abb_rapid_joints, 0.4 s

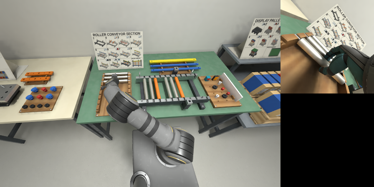R joints -65 55 -35 86 -68 15 116, 580 310 840, 34 0 -94, 94 0 34, 31, tips 13 17 104, 20 61 105, 6 61 106. Torso joints 505. Base. Camera 11 155 1466, 57 -4 -82, -7 -100 0
MoveAbsJ [-64.9,54.9,-35.3,85.9,-68.5,14.9,116.0], vmax, fine, tool0;
g_MoveTo 31.1;
Set_thumb [12.8,17.3,104.3];
Set_index [19.6,60.9,105.0];
Set_middle [5.7,61.2,105.6];
Set_torso [505.3];
Set_base [0.0,0.0,0.0];

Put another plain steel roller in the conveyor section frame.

MoveAbsJ [-65.0,55.0,-35.4,85.9,-68.5,14.8,116.1], vmax, fine, tool0;
g_MoveTo 21.6;
Set_thumb [12.8,22.3,104.3];
Set_index [19.6,56.9,105.0];
Set_middle [5.7,55.5,105.0];
